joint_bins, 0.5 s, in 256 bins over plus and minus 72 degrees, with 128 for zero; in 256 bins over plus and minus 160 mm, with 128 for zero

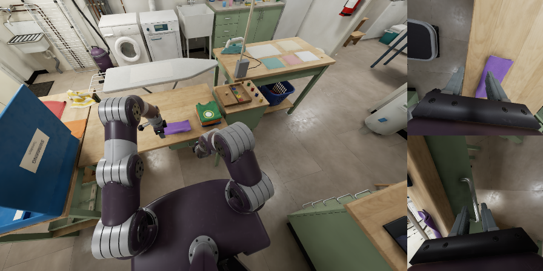R joints -13 48 84 35 -162 29 85, 503 -119 746, 65 0 -76, -76 1 -65, 28. L joints -12 62 -12 93 -4 29 -75, 559 87 931, 14 0 -99, 99 -1 14, 50. Torso joints 778. Base. Camera 12 -21 1642, 53 -16 -83, -29 -96 0

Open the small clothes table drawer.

128 131 127 127 128 129 128 77 128 128 128 128 128 128 128 135 128 128 128 128
